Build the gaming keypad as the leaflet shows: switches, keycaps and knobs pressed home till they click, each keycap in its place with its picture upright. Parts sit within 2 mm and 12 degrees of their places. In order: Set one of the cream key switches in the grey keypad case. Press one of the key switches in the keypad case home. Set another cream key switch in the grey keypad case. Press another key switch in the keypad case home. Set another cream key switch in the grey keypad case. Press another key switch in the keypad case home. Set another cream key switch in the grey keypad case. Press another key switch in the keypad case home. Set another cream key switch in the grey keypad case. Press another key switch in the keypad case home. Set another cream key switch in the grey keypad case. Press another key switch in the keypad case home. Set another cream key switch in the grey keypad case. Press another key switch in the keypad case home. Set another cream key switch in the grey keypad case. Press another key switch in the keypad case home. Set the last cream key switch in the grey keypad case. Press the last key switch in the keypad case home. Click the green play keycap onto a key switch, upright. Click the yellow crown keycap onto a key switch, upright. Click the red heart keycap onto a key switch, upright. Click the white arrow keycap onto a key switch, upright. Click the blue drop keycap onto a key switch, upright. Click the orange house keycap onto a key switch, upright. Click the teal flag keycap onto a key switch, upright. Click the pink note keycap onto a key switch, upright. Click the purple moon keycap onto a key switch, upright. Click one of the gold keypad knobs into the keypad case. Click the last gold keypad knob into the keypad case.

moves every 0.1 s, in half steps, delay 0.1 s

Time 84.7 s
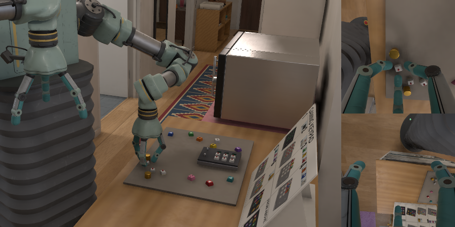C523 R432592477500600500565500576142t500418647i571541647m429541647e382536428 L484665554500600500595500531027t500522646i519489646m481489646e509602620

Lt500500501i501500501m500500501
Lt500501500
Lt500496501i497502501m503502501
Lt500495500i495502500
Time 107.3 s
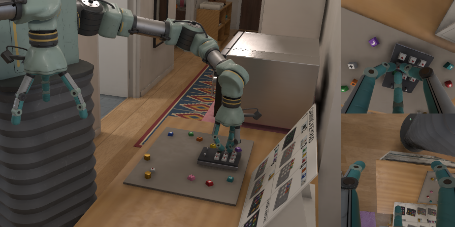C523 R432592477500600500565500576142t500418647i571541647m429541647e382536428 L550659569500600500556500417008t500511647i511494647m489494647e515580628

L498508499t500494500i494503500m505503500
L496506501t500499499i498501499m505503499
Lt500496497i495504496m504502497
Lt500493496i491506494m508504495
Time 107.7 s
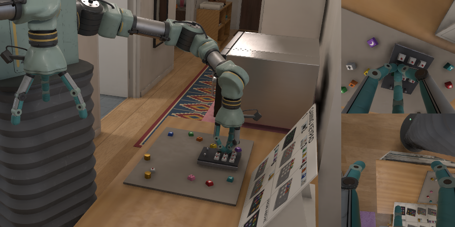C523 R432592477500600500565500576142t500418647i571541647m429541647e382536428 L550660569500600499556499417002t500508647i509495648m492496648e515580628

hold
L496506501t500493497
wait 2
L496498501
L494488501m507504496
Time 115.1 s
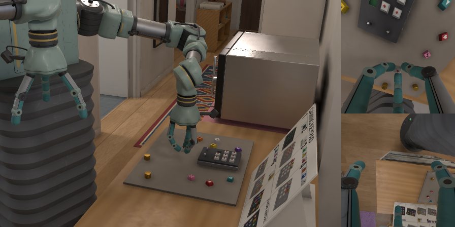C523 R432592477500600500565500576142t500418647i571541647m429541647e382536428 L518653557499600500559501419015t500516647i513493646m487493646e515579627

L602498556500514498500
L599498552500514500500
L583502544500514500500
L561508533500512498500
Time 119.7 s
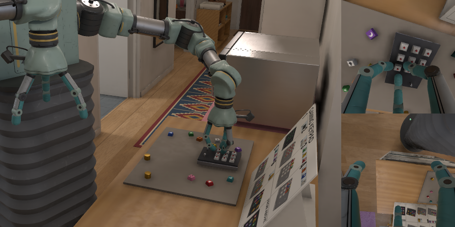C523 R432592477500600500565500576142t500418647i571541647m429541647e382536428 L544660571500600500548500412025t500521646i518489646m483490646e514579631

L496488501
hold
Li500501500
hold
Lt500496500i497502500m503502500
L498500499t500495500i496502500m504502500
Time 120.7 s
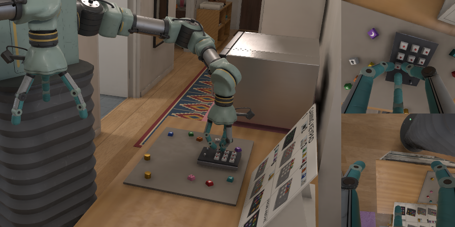C523 R432592477500600500565500576142t500418647i571541647m429541647e382536428 L544659571500600500548500412014t500515647i514492647m487492646e514578632

L496508501t500495500i496503500m504502500
L496508501t500495500i496503500m504502500
L496506501t500495500i496503500m504502500
Lt500495500i499500500m504503500
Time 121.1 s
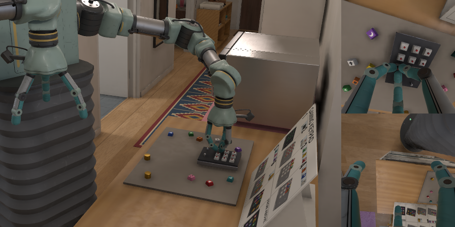C523 R432592477500600500565500576142t500418647i571541647m429541647e382536428 L544660571500600499548499412005t500509647i510494647m491495647e514579631

Lt500498499i497502499m502502499
L497506503t500496497i493504496m506504496
Lt500495496i492505495m507505495
hold
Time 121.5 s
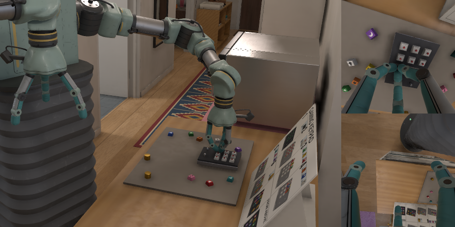C523 R432592477500600500565500576142t500418647i571541647m429541647e382536428 L544660571500600499548499412003t500508646i510495647m491495647e514579631

L496502501
L496496501502498500500
L497486503m507504496
L491472513500492500500t500499498i497502497m502501497
L484462527500488500500t500509501i506497500m493496500
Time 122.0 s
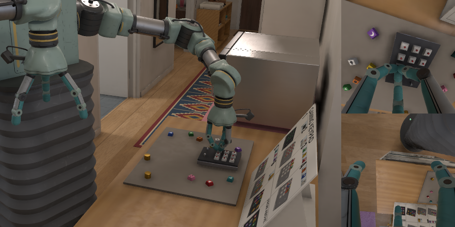C523 R432592477500600500565500576142t500418647i571541647m429541647e382536428 L544659571500600500550500413000t500507645i507496645m493496646e514578632

L469462551500482500500t500515501i512493501m488493501
L456470572500478500500m489493502
L445482589500476500500
L442490594500476500500
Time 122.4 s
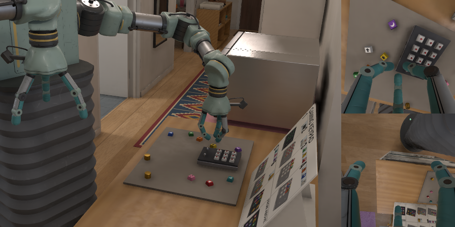C523 R432592477500600500565500576142t500418647i571541647m429541647e382536428 L538654581500600500559500419024t500521646i517490646m483490647e510574641

L441496598500478500500
L442500600500476502500m499500500
L444508600500476502500
L448514593500476502500
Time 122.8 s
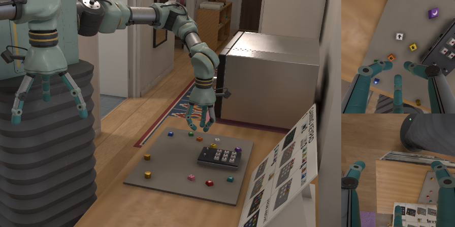C523 R432592477500600500565500576142t500418647i571541647m429541647e382536428 L527654602500600500572500431028t500522646i519489646m481489647e497566659

L459522571500480500500
L473526550500484500500
L488526526500488500500
L496522509
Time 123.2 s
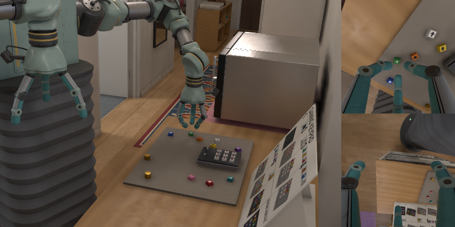C523 R432592477500600500565500576142t500418647i571541647m429541647e382536428 L521659612500600500579500439028t500522646i519489646m481489647e492562665

L498512500
hold
hold
hold
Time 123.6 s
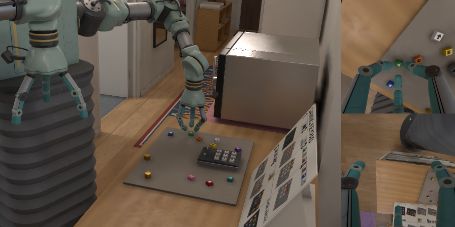C523 R432592477500600500565500576142t500418647i571541647m429541647e382536428 L522661613500600500580500440028t500522646i519489646m481489647e493563664

L498506499500498500500
L500514498
L500522498
L500520498m501501499
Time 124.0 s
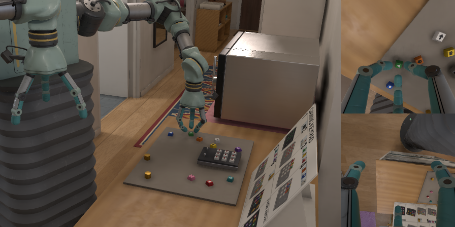C523 R432592477500600500565500576142t500418647i571541647m429541647e382536428 L522663612500600500581500441028t500522646i519489646m481489647e494564663

L498514500t500497499i496502498m505503498
L496508501t500498500i499501500m501501500
L496504501t500498499i497502499m503502499
Lt500498499i497502499m503501499
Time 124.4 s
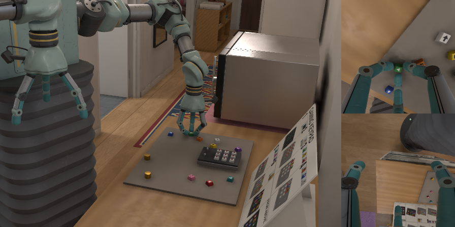C523 R432592477500600500565500576142t500418647i571541647m429541647e382536428 L522666612500600500581500441024t500520646i517490646m483490646e494565662

Lt500500501i501500501m499499501
Lt500498501i499501501m502501501
Lt500497501i498501501m502501501
L498496499t500495500i496502500m504502500
Lt500495500i496502500m504503500
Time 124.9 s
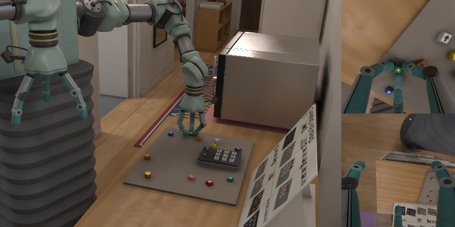C523 R432592477500600500565500576142t500418647i571541647m429541647e382536428 L522666612500600500581500441018t500517647i515492646m486492647e494565662

Lt500497500i496502500m504503500
Lt500498499i497502498m504502498
Lt500497498i496503497m504503497
Lm504502497
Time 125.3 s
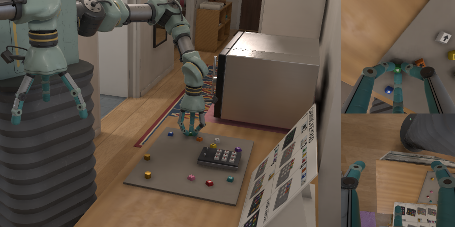C523 R432592477500600500565500576142t500418647i571541647m429541647e382536428 L522666612500600500581500441015t500516647i514492647m487492647e494565662

Li497502498m503502498
hold
hold
L498492500
L498486500
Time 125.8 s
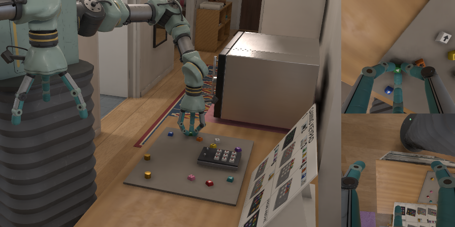C523 R432592477500600500565500576142t500418647i571541647m429541647e382536428 L522666612500600500581500441015t500515647i514492646m487492646e495565662

L498476499500498498500
L497468497500494500500
L501456485500482500500
L508446471500470500500
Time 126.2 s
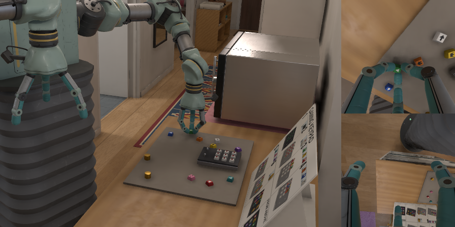C523 R432592477500600500565500576142t500418647i571541647m429541647e382536428 L522662612500600500582500443015t500515647i514492646m487492646e493563663

L517448442500460500500
L526458420500452500500
L533474404500448500500
L535488399500448500500e560538426
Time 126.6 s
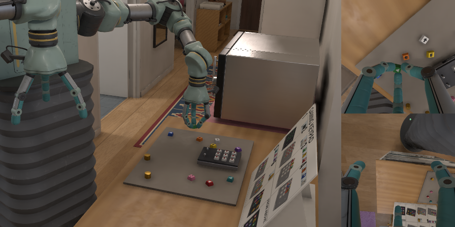C523 R432592477500600500565500576142t500418647i571541647m429541647e382536428 L526654601500600500594500466015t500515647i514492646m487492646e499567658

L535494397500448500500
L537494397502448500500
L533496397502448500500
L531496396500448498500
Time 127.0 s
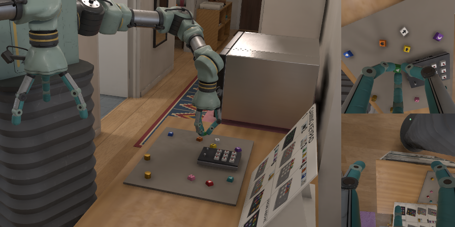C523 R432592477500600500565500576142t500418647i571541647m429541647e382536428 L532653584500600500600500495015t500515647i514492646m487492646e507572647

L531496398500448498500
L529498407500448498500
L524502428500452500500
L516504453500460498500
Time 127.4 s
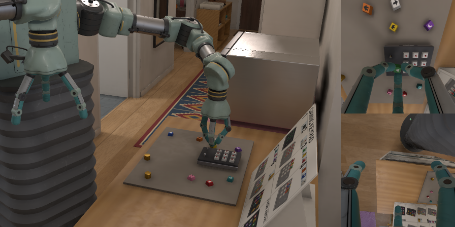C523 R432592477500600500565500576142t500418647i571541647m429541647e382536428 L539653564500600500595500532014t500515647i514492646m487492646e515579627

L507504476500474498500
L500504492500486498500
L498506499
L496508501
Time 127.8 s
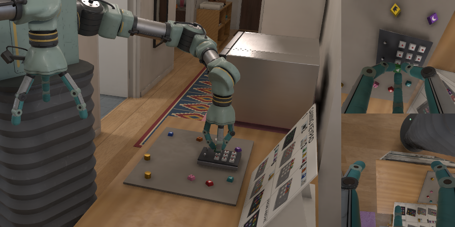C523 R432592477500600500565500576142t500418647i571541647m429541647e382536428 L541654559500600500588500547014t500515647i514492646m487492646e516581624

L496506499
L498504499
hold
hold
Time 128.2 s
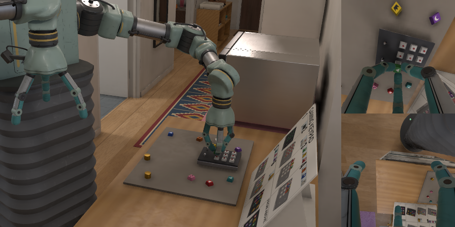C523 R432592477500600500565500576142t500418647i571541647m429541647e382536428 L541656559500600500588500547014t500515647i514492646m487492646e516582624

L496496501
hold
hold
L498500500
L498502500500502500500
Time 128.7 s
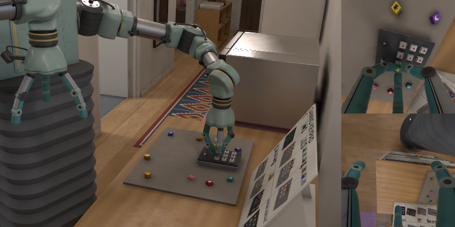C523 R432592477500600500565500576142t500418647i571541647m429541647e382536428 L541656559500600500588500547014t500515647i514492646m487492646e516582624

L498506500
L498506500
L496506501
L496504501
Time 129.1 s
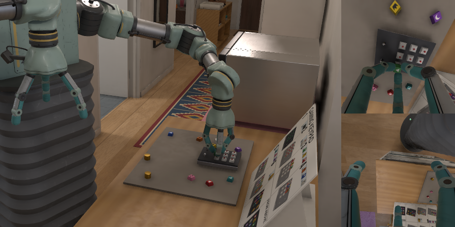C523 R432592477500600500565500576142t500418647i571541647m429541647e382536428 L541658559500600500589500546014t500515647i514492646m487492646e516582624

L496504501
hold
hold
Li498501499m503503498
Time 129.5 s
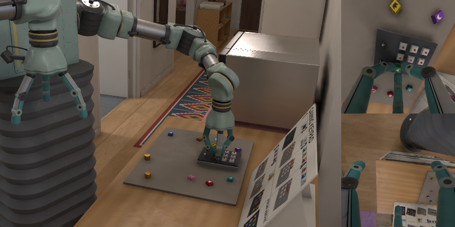C523 R432592477500600500565500576142t500418647i571541647m429541647e382536428 L541659559500600500589500546014t500515647i513492646m487492646e516583623

hold
hold
L498500500t500494497i494504498m507504497
L498504500
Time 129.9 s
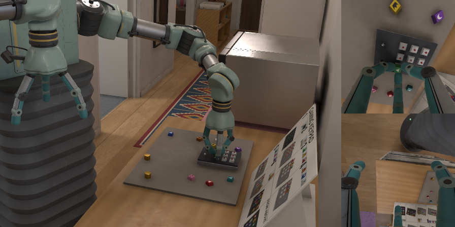C523 R432592477500600500565500576142t500418647i571541647m429541647e382536428 L541659559500600500589500546014t500515646i513492646m487493646e516583623

L498506500i494504497
L498506500
Lt500494497i494505496m508505496
Lt500493497i493506496m509506495
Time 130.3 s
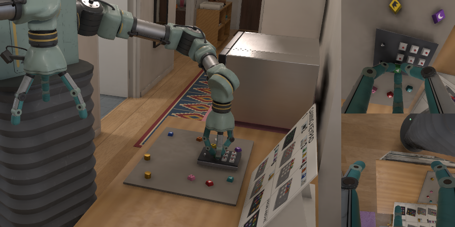C523 R432592477500600500565500576142t500418647i571541647m429541647e382536428 L541659559500600500589500546013t500515646i513492646m488493646e516583623

Lt500492496i492507495m510506494
hold
Lm509506495
Lt500494498i494505497m507505497
L496498501t500498499i498502499m502502499
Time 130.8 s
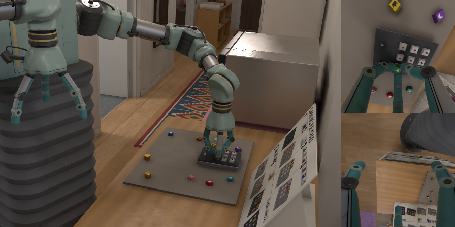C523 R432592477500600500565500576142t500418647i571541647m429541647e382536428 L541660559500600500589500546013t500514646i513492646m488493646e516583623

L496496501t500501500i501500500m499500500
L496492501t500502500i502499500m498499500
L498486500t500502500i502499500
L498478500500498500500
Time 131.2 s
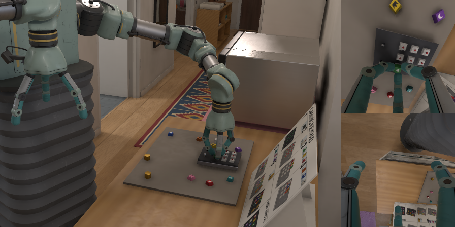C523 R432592477500600500565500576142t500418647i571541647m429541647e382536428 L541659559500600500589500546017t500516646i514491646m486492646e516583623

L497472503t500503500i503498500m497498500
L497470515500492500500t500504500i504498500m496497500
L498472533500488500500t500504500m496498500
L498480568500482500500i502499501
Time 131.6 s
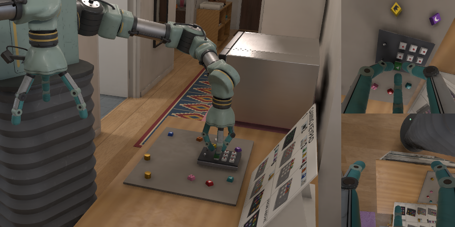C523 R432592477500600500565500576142t500418647i571541647m429541647e382536428 L541655560500600500588500548022t500519646i517490646m484490646e516581625

L495492600500478500500m498499501
L493504619500476500500t500501501i501500501
L493514617500476500500
L496524594500480500500
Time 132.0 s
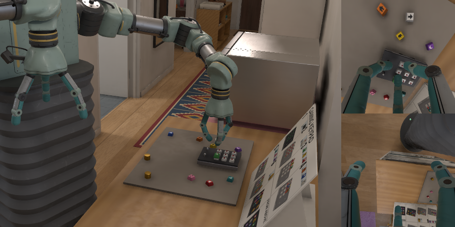C523 R432592477500600500565500576142t500418647i571541647m429541647e382536428 L541654579500600500580500560028t500522647i519489647m481489647e509576642

L496530563500482500500
L497528530
L498522509500494500500
hold
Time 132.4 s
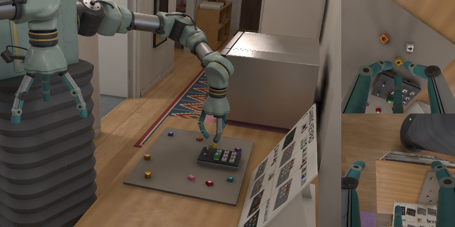C523 R432592477500600500565500576142t500418647i571541647m429541647e382536428 L541660590500600500573500568029t500522647i519489647m481489647e506576646

hold
hold
L496496501
hold
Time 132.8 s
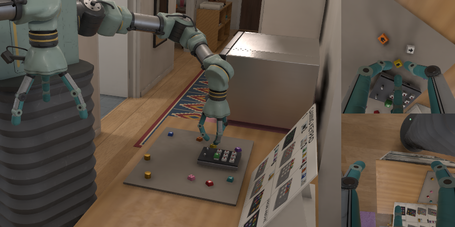C523 R432592477500600500565500576142t500418647i571541647m429541647e382536428 L541661589500600500573500569029t500522647i519489647m481489647e506577646

L496498499t500498499i498501499m501501499
L495506497500502500500t500495498i495503498m505503498
L495516497500504500500t500499500i499500500m501501500
L495520497t500498500i497502499m504502499
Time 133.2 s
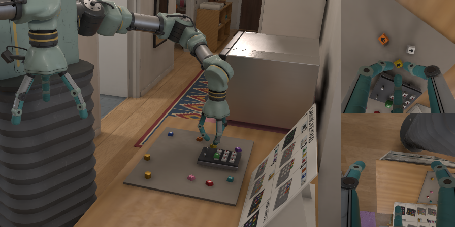C523 R432592477500600500565500576142t500418647i571541647m429541647e382536428 L541662589500600500574500568022t500519646i517491646m483490646e506577646

L496520499t500501501i501499501m499499501
L496514501
L498508500
L498502500
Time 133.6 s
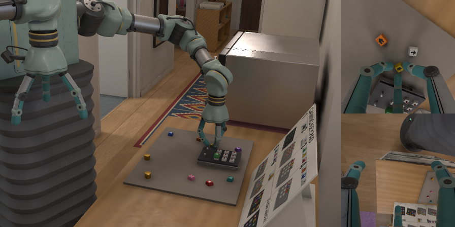C523 R432592477500600500565500576142t500418647i571541647m429541647e382536428 L540666589500600500574500567024t500520647i517490647m483490647e507579645

hold
hold
Lt500496500i496502500m504502500
Lt500495500i496503500m504503500
L498498499t500495500i496503500m505503500
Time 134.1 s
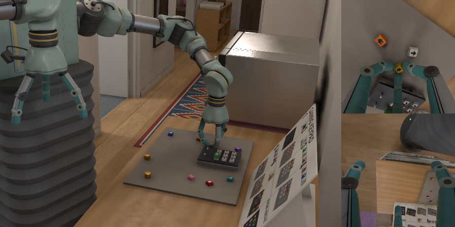C523 R432592477500600500565500576142t500418647i571541647m429541647e382536428 L540666589500600500574500567021t500518647i516491647m484490647e507579645

Lt500495500i495503500m505503500
Lt500498499i497502499m503502499
Lt500497498i495503497m504503497
hold
Li496502497
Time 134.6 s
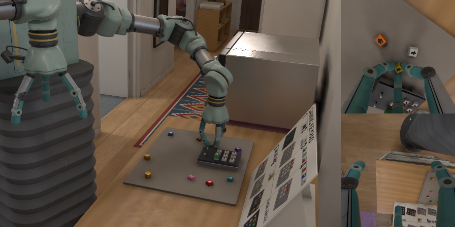C523 R432592477500600500565500576142t500418647i571541647m429541647e382536428 L540666589500600500574500567015t500516647i514492647m486492647e507579645

Lm504502498
hold
hold
L498492500
L498486500500502500500
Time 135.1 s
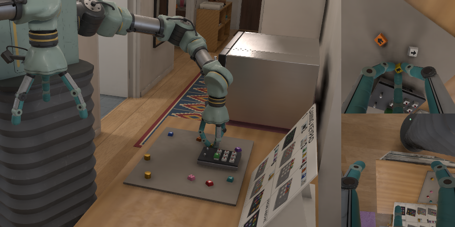C523 R432592477500600500565500576142t500418647i571541647m429541647e382536428 L541666589500600500574500567015t500516646i514492646m486492646e507579645

L498476499
L495468497500508500500
L498454490500520500500
L501446477500536500500
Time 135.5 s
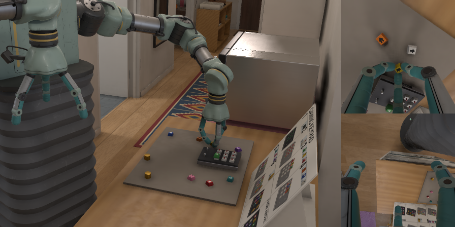C523 R432592477500600500565500576142t500418647i571541647m429541647e382536428 L540662589500600500576500565015t500516646i514492646m486492646e507577645

L507444451500552500500
L511454427500564500500
L513470408500568500500
L514486402502570500500e541506414
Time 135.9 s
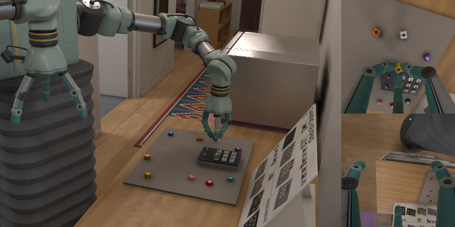C523 R432592477500600500565500576142t500418647i571541647m429541647e382536428 L542653579500600500593500536015t500516646i514492646m486492646e511577638

L514496404502570500500e538508409
L514496412500568498500
L510498432500562498500
L505502453500552498500
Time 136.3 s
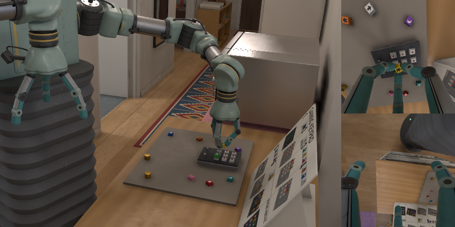C523 R432592477500600500565500576142t500418647i571541647m429541647e382536428 L545653562500600500600500492015t500515646i514492646m486492646e517578623

L501504477500534500500
L498504492498518500500
L498506500
L499508502
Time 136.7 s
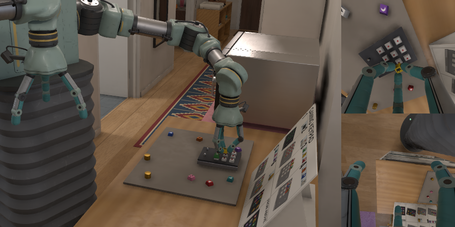C523 R432592477500600500565500576142t500418647i571541647m429541647e382536428 L546654557500600500596500472015t500515646i514492646m486492646e518579620

L498508500
L496506499
hold
hold
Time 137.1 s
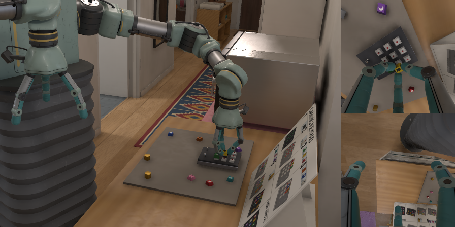C523 R432592477500600500565500576142t500418647i571541647m429541647e382536428 L546656557500600500596500472015t500515646i514492646m486492646e517579620

hold
hold
L498500500502502500500
L500504500
L500506500500502500500
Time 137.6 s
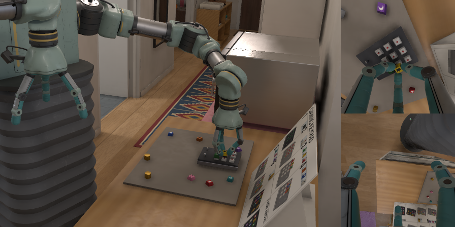C523 R432592477500600500565500576142t500418647i571541647m429541647e382536428 L546656557500600500596500471015t500515646i514492646m486492646e518580620

L498506500i496501499m504501498
L498506500
L498506500
hold
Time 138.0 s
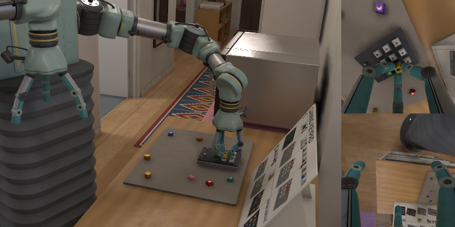C523 R432592477500600500565500576142t500418647i571541647m429541647e382536428 L547658557500600500596500471015t500515646i514492647m486492646e517580619

L496502499
hold
hold
hold
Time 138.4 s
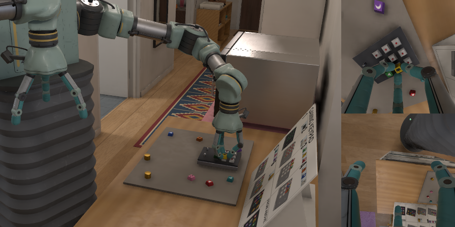C523 R432592477500600500565500576142t500418647i571541647m429541647e382536428 L546659557500600500596500471015t500515646i514492647m486492646e517581619

L498500500t500496498i494503497m506503497
L498502500t500492496i490505495m510505495
L498504500i489506494m511506494
L496504501
L496504501
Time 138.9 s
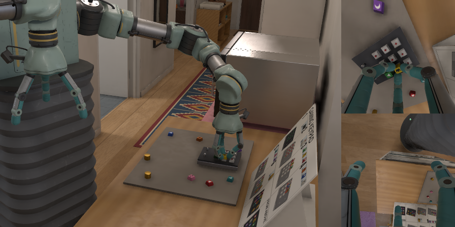C523 R432592477500600500565500576142t500418647i571541647m429541647e382536428 L547660557500600500596500471013t500514645i513492646m487492646e517581619

hold
Lm511505495
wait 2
L496498501t500497499i494502498m506503498
L496494501t500501500i499500500m501500500
L496490501t500501500i501499500m499499500
